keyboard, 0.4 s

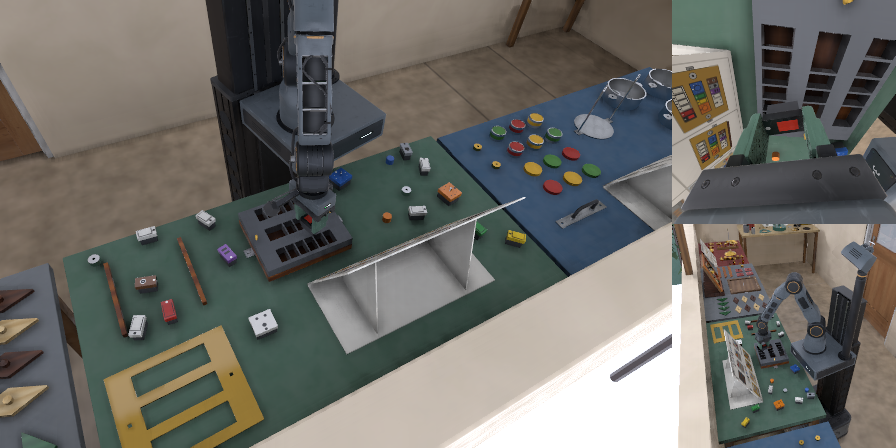R -6 798 655, -1 100 0, -70 -1 71, 44. Base. Camera 919, 5 78 63, 100 -6 0

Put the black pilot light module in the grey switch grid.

> d36 f14 w7 e13 x10
